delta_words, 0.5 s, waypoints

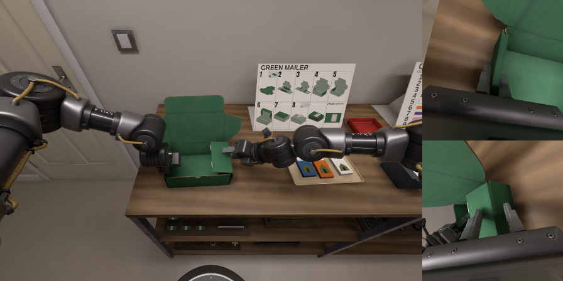R 72 545 417, -61 65 46, 74 67 4, 43. L -164 601 410, -2 88 47, 100 0 5, 9. Base. Head 0 49. Camera 628, 0 75 66, 100 0 0

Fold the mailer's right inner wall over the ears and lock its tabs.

R left 26 down 3 away 6 tipaway 1 tipright 13 close 1 L down 9 away 2 tipaway 2 close 1 B500500500
